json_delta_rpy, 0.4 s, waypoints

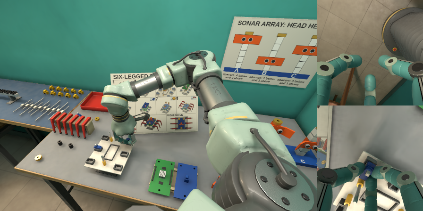R 465 -293 80, 3 -10 -99, -49 86 -11, 7, tips 0 -17 147, 6 6 145, -7 6 145. L 348 287 282, 0 0 -100, 0 -100 0, 30, tips 0 23 147, 20 -11 147, -20 -11 147. Base. Head -47 38. Camera 84 -63 603, 53 -58 -62, -74 -68 0

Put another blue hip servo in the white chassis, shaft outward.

{"right": {"position": {"x": 0.0, "y": 0.1, "z": -1.7}, "grip": 0.00, "thumb": {"thumb_x": 0.0, "thumb_y": 7.9, "thumb_z": -4.0}, "index": {"index_x": -3.7, "index_y": -4.8, "index_z": -3.3}, "middle": {"middle_x": 4.1, "middle_y": -4.6, "middle_z": -3.6}}, "left": {"position": {"x": -0.3, "y": -0.2, "z": 0.2}, "thumb": {"thumb_x": 0.0, "thumb_y": -0.2, "thumb_z": 0.2}, "index": {"index_x": 0.3, "index_y": -0.3, "index_z": 0.1}, "middle": {"middle_x": -0.2, "middle_y": -0.3, "middle_z": 0.1}}}
